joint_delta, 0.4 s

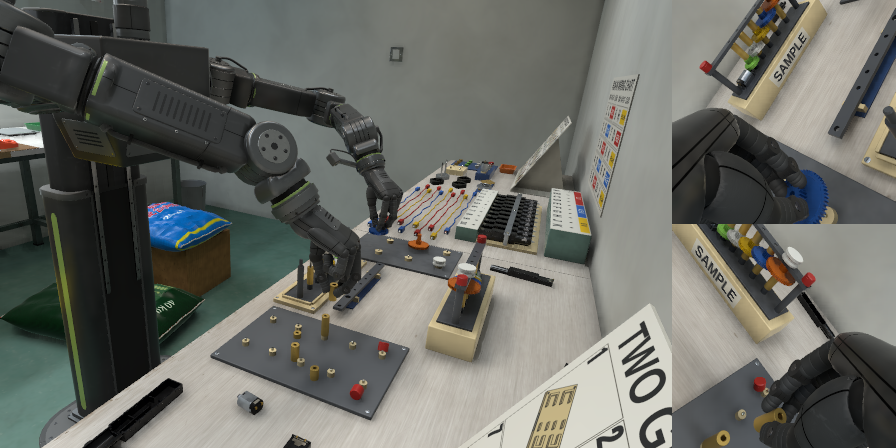R joints 104 43 -121 95 -111 39 -131, 605 -182 100, 0 0 -100, 96 29 0, 4, tips 12 30 104, 21 47 105, 5 47 106, -8 35 50, -18 34 46. L joints 73 55 -85 108 57 -53 35, 543 174 76, 0 1 -100, -90 44 0, 5, tips 12 -30 105, 20 -47 106, 5 -48 105, -9 -35 50, -18 -33 45. Torso joints 661. Base. Camera 829 -677 377, -39 86 -33, 90 43 6

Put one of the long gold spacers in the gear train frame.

R520482514583462542560496t499507498i499497499m500496499r500500500l500500500 L527497515517535468486495t501492498i499504499m500503499r500500500l501500501 B500500500
